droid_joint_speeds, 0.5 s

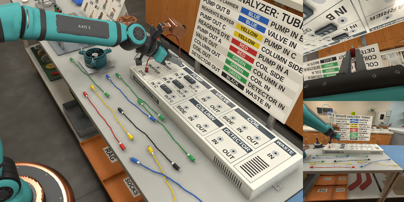R joints 8 1 111 -40 19 46, 805 -151 137, 75 -31 -59, 38 92 -1, 12. Camera 105 -848 769, 48 59 -65, 78 -63 0

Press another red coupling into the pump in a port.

[-0.03, 0.08, 0.06, -0.72, -0.06, 0.77, 1.00]
